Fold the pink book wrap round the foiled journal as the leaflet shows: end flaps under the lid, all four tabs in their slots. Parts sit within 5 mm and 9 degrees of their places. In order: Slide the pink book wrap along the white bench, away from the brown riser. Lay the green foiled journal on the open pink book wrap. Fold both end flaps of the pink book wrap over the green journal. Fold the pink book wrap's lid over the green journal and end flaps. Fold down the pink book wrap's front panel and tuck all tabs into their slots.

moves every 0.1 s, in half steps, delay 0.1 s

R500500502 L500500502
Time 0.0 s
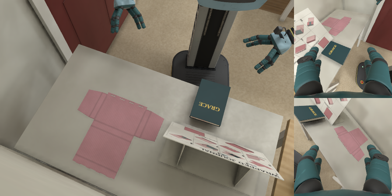C566 R473720429513561422418462457112t519434631i519566631m481566631r481434631e501737518 L598718391420558484487510599112t519566631i519434631m481434631r481566631e691734435

hold
hold
R502498502
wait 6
R502500500
R502500492498500500500
R505502480496498498500
R509504466494498498500e490498496
R513508452492498496500e488496494
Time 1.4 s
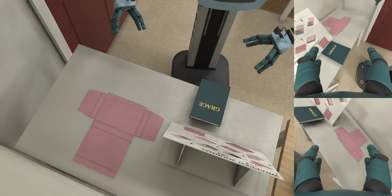C566 R474720426514560421418462457112t519434631i519566631m481566631r481434631e500737517 L598718391420558484487510599112t519566631i519434631m481434631r481566631e691734435

R520510437490496496500e484496492
R530514423486496494500e482498488
R540516413484494492500e478498487
R554520405482494490500e476496485
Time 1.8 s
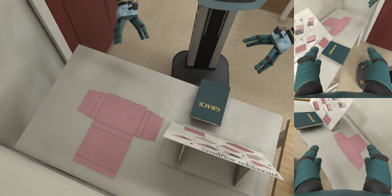C566 R477722415517555418418462457112t519434631i519566631m481566631r481434631e497736516 L598718391420558484487510599112t519566631i519434631m481434631r481566631e691734435

R569524400480492489500e474496483
R585528400478490489500e473494481
R602530403476490487500e473496479 L502498502
R610526407470490487500e471496473
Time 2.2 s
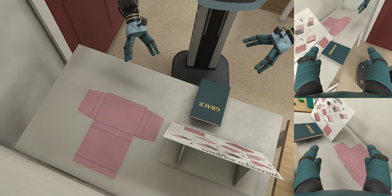C566 R492727395526542413418463458112t519434631i519566631m481566631r481434631e491735512 L598718390420558484487510599112t519566631i519434631m481434631r481566631e691733435

R610508405460492493500e467502459
R595468395442496508500e458506435
R577414390423498526500e454508409
R563362398405498543500e451502393
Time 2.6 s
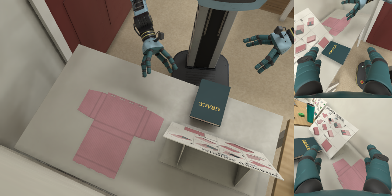C566 R509723376528515405420448469112t519434631i519566631m481566631r481434631e484736501 L598718391420558484487510599112t519566631i519434631m481434631r481566631e691734435

R568326424393492555500e451490385
R589316460388480565500
R616330497388468575500e451462389
R637368528392458587500e453450397
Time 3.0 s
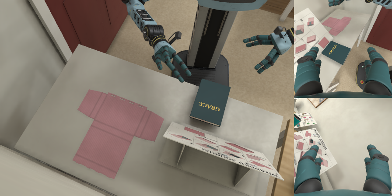C566 R523692365540466415447416509112t519434631i519566631m481566631r481434631e475733481 L598718390420558484487510599112t519566631i519434631m481434631r481566631e691733435

R652420556401450599500e458440407
R656480574409446612500e464434419
R646536588415444622500e472436429
R624586593419446630500e480440436
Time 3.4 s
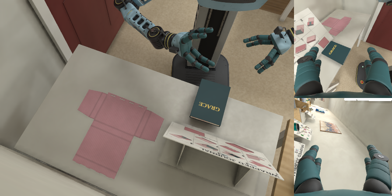C566 R551684377583467455494415552112t519434631i519566631m481566631r481434631e469724466 L598718390420558484487510599112t519566631i519434631m481434631r481566631e691733435

R592622588421448634500e486446442
R554644573426450636500e491450446
R513650550430454636500e495454448
R475642525433460632500e499458450
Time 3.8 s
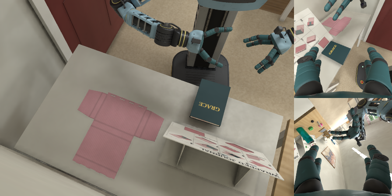C566 R564708391594529485527459587112t519434631i519566631m481566631r481434631e467715457 L598718391420558484487510599112t519566631i519434631m481434631r481566631e691733435

R442620500439468626500
R419594480445476617500
R405564466453484609500
R399538461459492599500
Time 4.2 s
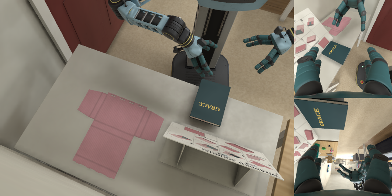C566 R551728389557580478522511597112t519434631i519566631m481566631r481434631e467709451 L598718390420558484487510599112t519566631i519434631m481434631r481566631e691734435

R401514459462498587500
R409496462468502575500
R423486468474504563500e502476482
R437480476477506551500e504478484
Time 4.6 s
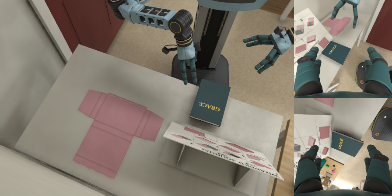C566 R533730381516591461510538592112t519434631i519566631m481566631r481434631e467704447 L598718390420558484487510599112t519566631i519434631m481434631r481566631e691733435

R453480481483506536500e502482488
R470484489489504524500
R484490494
R494496500
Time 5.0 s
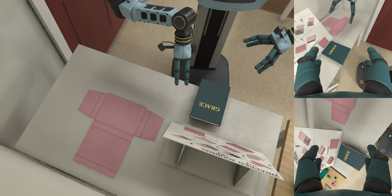C566 R526727378499589453504547588112t519434631i519566631m481566631r481434631e468702446 L598718390420558484487510599112t519566631i519434631m481434631r481566631e691734435

hold
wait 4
R502498504
hold
hold
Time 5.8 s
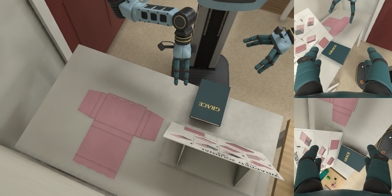C566 R526727378498588453504547588112t519434631i519566631m481566631r481434631e468702446 L598718390420558484487510599112t519566631i519434631m481434631r481566631e691734435

hold
R500496502t500507500i500493500m500493500r500507500 L503498478520480487500
R500492502500500502500t500512500i500488500m500488500r500512500 L507498454541458473500
R500490502t500511500i500489500m500489500r500512500 L508496436553440465500
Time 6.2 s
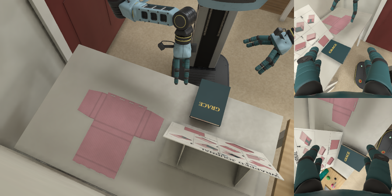C566 R526726378498588453504547588103t519441631i519560632m481560632r481440632e468701446 L599718387426564482478501597112t519566631i519434631m481434631r481566631e689731429

R500490500t500511500i500489500m500489500r500511500 L508498430553432463500e447448397
R500488502t500511500i500489500m500489500r500511500 L506502432547428463500
R500488504t500511495i500489497m500489497r500511496 L506506434541424463500e452434419
R500494504t500511488i500489491m500489491r500511491 L506510436533420465500e470412431
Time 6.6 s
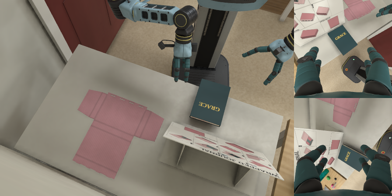C566 R526725378497588453504547588075t519456630i519546631m481546631r481454631e468701445 L600720374451585480438482576112t519566631i519434631m481434631r481566631e680721412

R500502504t500516483i500486485m500486485r500515484 L508514436527416465500e478396439
R500508504498500500500t500513486i500485484m500485484r500515484 L508518436521414467500e471402447
R500510502t500501500i500496499m500496499r500504499 L510522436515414468500e465406455
R500510502t500508497i500486494m500486494r500514494 L510526434507424472500e461428465
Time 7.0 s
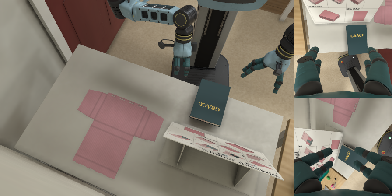C566 R526725378497588453504547588044t519471614i519531617m481531617r481469616e468701445 L602723364478595477409488539112t519566631i519434631m481434631r481566631e677708404

R502510502t500502499i500498499m500499499r500502499 L510526438501438478500
Rt500510493i500486492m500486492r500514492 L507518458498462486500
R502502502t500514491i500480487m500480487r500520487 L503510480
Rt500499499i500502499m500502499r500498499
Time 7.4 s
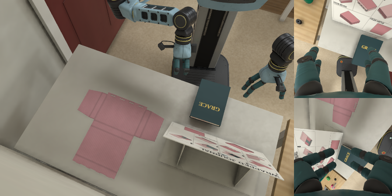C566 R526727378497588453504547588020t519481610i519517612m481517612r481483611e468702446 L603727354499597475400500505112t519566631i519434631m481434631r481566631e670698399

Rt500497499i500505497m500505497r500495498
Rt500490503i500514502m500513502r500486503
Ri500508501
hold
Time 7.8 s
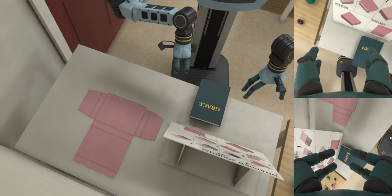C566 R526727378497588453504547588033t519475611i519524611m481524611r481476611e468702446 L604727354499597474400500505112t519566631i519434631m481434631r481566631e670698399

B501498499
B503491494
B506481486
B510470479
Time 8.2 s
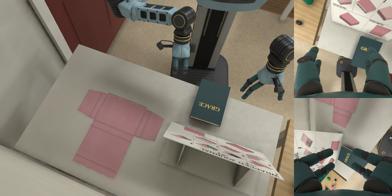C566 R523727379496588453505547588038t519473612i519527612m481527611r481473612e466702447 L600727353498597474400500507112t519566631i519434631m481434631r481566631e667698398

B513460473
B515452467
B517446462
B518442459
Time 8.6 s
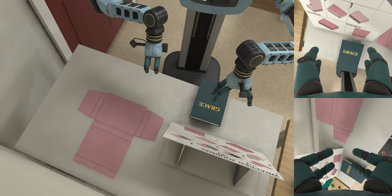C566 R493727381492588453513547587039t519473612i519527612m481527611r481473612e446702454 L568727349496597474401500516112t519566631i519434631m481434631r481566631e643698389

B518439458
B518438457
B518440458
B517444461
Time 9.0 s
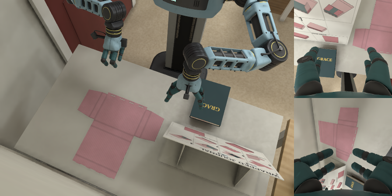C566 R448727392486588455526547584039t519473612i519527612m481527611r481473612e408702472 L517727349493597475405500530112t519566631i519434631m481434631r481566631e593698377

B516449465
B514456469
B511465475
B508475483
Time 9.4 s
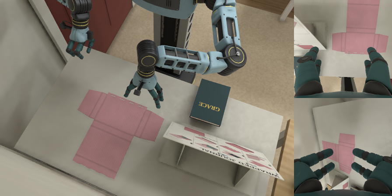C566 R419727403482588456534547581039t519473612i519527612m481527611r481473612e387702486 L483727353491597476408501539112t519566631i519434631m481434631r481566631e562698373

B505486490
hold
hold
hold
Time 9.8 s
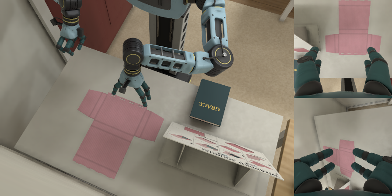C566 R414727405481588457535547581039t519473612i519527612m481527611r481473612e384702488 L478727354490597476408500540112t519566631i519434631m481434631r481566631e557698373

hold
hold
hold
hold
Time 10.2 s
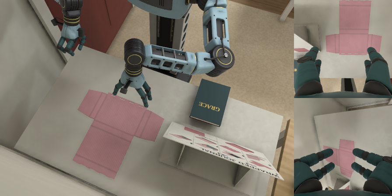C566 R414727405481588457535547581039t519473612i519527612m481527611r481473612e384702489 L478727354490597476408500540112t519566631i519434631m481434631r481566631e556698373

hold
hold
R502504502e500508498 L502506502e498506500
R500518502e500520498 L500518502e498520500
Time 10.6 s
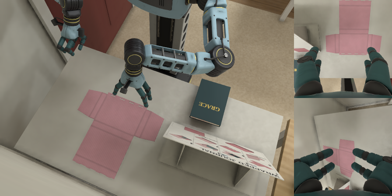C566 R414727405481588457535547581039t519473612i519527612m481527611r481473612e384702489 L478727354490597476408500540112t519566631i519434631m481434631r481566631e556698373

R500536502e500536498 L502534502e498536500
R502550500e500550498 L502550502e498550500
R502562500e502558500 L502562500e500558500
R502562502e502558502 L502564500e500558500
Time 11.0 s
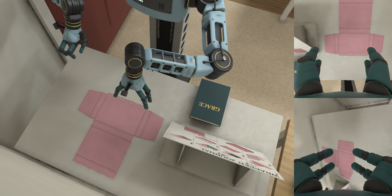C566 R414735404481588457535547581039t519473612i519527612m481527611r481473612e384709489 L478735354490597476408500540112t519566631i519434631m481434631r481566631e556706373

R502556502e500554500 L502556502e500554500
R502552502e500552498 L502550502e498552500
R502552502e500554498 L502550502e498554500
R502550502e500554498 L502550502e498554500
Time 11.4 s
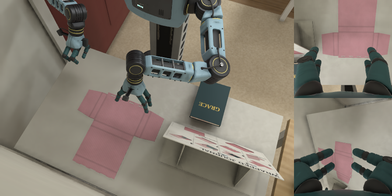C566 R414745405481588457535547581039t519473612i519527612m481527611r481473612e384719489 L478745354490597476408500540112t519566631i519434631m481434631r481566631e556716373

R502548502e500554498 L502550502e498552500
R502540502e500550496 L502542502e498548500
R502528502e500538494 L502528502e496536500
hold
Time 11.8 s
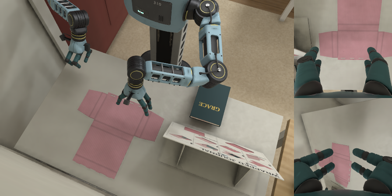C566 R414753405481588457535547581039t519473612i519527612m481527611r481473612e384726489 L478753354490597476408500540112t519566631i519434631m481434631r481566631e556723373

hold
hold
hold
R530508491 L475506477
R557520478 L449514449
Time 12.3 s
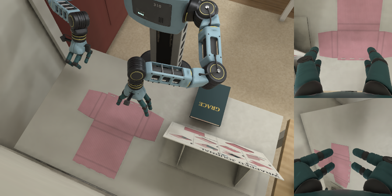C566 R414754405481588457535547581039t519473612i519527612m481527611r481473612e384729488 L478754354490597476408500540112t519566631i519434631m481434631r481566631e555725373

R583538468 L420526424
R593556464500502500500 L410540412
R587578468 L410560414
R571592476 L422580426
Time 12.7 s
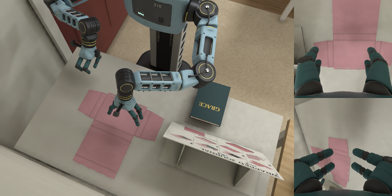C566 R428761399480588457535547581039t519473612i519527612m481527611r481473612e389735473 L464759341491597478408500540112t519566631i519434631m481434631r481566631e538723375

R546596487 L447592447
R526588495 L469592469
R512558500500500498500 L488564486
R506528502 L496532496
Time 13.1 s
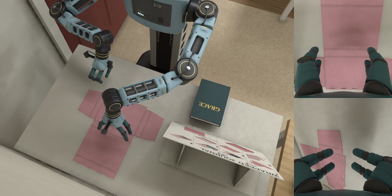C566 R436777396480588457536547581039t519473612i519527612m481527611r481473612e392742471 L455774332491597477408501540112t519566631i519434631m481434631r481566631e528727379

hold
hold
R500500502
hold
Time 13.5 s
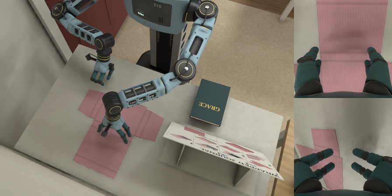C566 R436779396481588457536547581039t519473612i519527612m481527611r481473612e392742472 L454777331490597476408500540112t519566631i519434631m481434631r481566631e529727379

hold
L504498502
L504498504
hold
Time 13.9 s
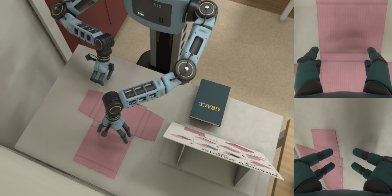C566 R436779396481588457536547581039t519473612i519527612m481527611r481473612e392742472 L454777331490597476408500540112t519566631i519434631m481434631r481566631e529728379

hold
hold
L502518502
R502502502 L502536502
L502542502
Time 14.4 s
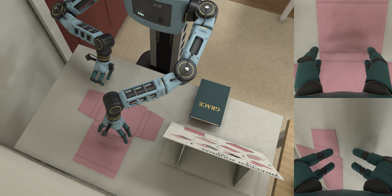C566 R436779396481588457536547581039t519473612i519527612m481527611r481473612e392742472 L455779332490597476408500540112t519566631i519434631m481434631r481566631e529729379

R502504500 L502536502
L502526504
R502502502 L502516504
R502502502 L494508512
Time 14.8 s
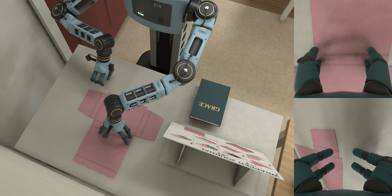C566 R436780396481588457536547581039t519473612i519527612m481527611r481473612e392743472 L454785332490597476408500540112t519566631i519434631m481434631r481566631e529731380

L485506520
R500504500 L473506531
L465506537m500502501
R500504500 L459504543m500503501
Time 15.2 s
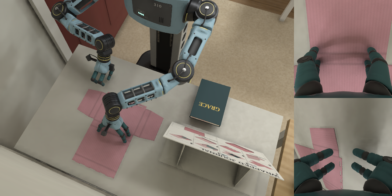C566 R436781396481588457536547581039t519473612i519527612m481527611r481473612e392743472 L452785335489597476408500540112t519566631i519434631m481432630r481566631e527731380

L455504547
R500502500 L457504547m500504502
R500502502 L461504543m500505502
R500502502 L467504537
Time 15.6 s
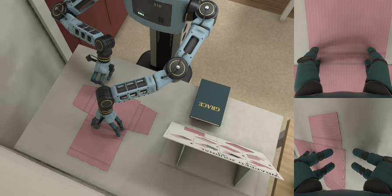C566 R436781396481588457536547581039t519473612i519527612m481527611r481473612e392743472 L443785343489597476408500540112t519566631i519434631m481432630r481567631e520731384

R502502502 L473504531500502500500m500505502
L483504522m500505502r500499501
L490504512m500506502
hold
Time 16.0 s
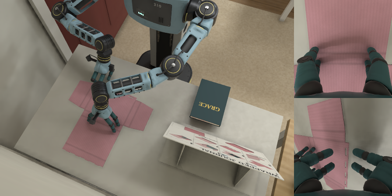C566 R436782396481588457536547581039t519473612i519527612m481527611r481473612e392743472 L439785347489597477409500541112t519566631i519434631m481432630r481567631e517730386

hold
R500500500 Lr500498500
Lm500507502
Lm500507503
R500500500 Lr500498501
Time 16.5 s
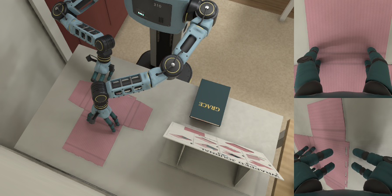C566 R436782396481588457536547581039t519473612i519527612m481527611r481473612e392743472 L439785347489597477409500541112t519566631i519434631m481432630r481566631e517730386

hold
R500500500 Lm500508503
hold
Lm500508503
hold
Lm500509503
R502504496
R504514488
R506524484 Lr500497501
R504530486
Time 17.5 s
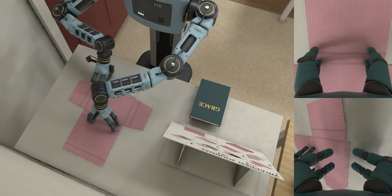C566 R436783395481588457536547581039t519473612i519527612m481527611r481473612e393744471 L439785347490597477409500541112t519566631i519434631m481433631r481567631e517730386

R500528488 Lm500509503
R496516488498500500500
R494506486
R492502482m500501501
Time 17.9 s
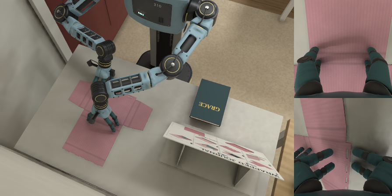C566 R436787392481588457536547581038t519473612i519526611m481527611r481473612e394745471 L439785347490597476409500541112t519566631i519434631m481434631r481566631e517730386

R494496484
R496486490i500502501
R498474492m500501501
R498460492
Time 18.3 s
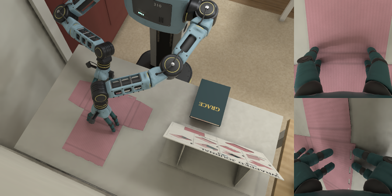C566 R435786390481588457536547581039t519473612i519528612m481528612r481473612e394745470 L439785347490597476409500541112t519566631i519434631m481434631r481566631e517730386

R496448490
R496436486 Lr500497502
R491430478m500499499
R489426472i500499499
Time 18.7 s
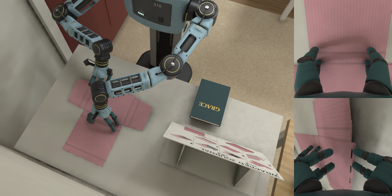C566 R434779389481588457536547581040t519473612i519528613m481529613r481473612e394742468 L439785347490597476409500541112t519566631i519434631m481434631r481566631e517730386

R487426464 L502506502r500497501
R483428458m500498498
R481434452
R479442449
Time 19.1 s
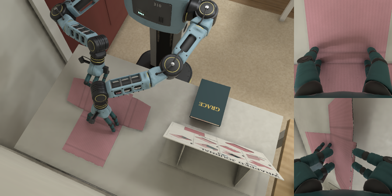C566 R432764383481589457536547581039t519473612i519527612m481528612r481473612e394736462 L439785347490597476409500541112t519566631i519434631m481434631r481566631e517730386

R479454451
R481466458i500501501
R491486480 Lm500507503
R504512510
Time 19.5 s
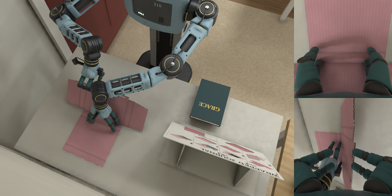C566 R429756376481589458536546581038t519473612i519526611m481526611r481473612e396732457 L439785347490597476409500541112t519566631i519434631m481435631r481566631e517730386

R517536536i500502502m500501501 Lr500497501
R523554549
R523564551i500502502m500501501
R521566547m500501501 Lm500506502
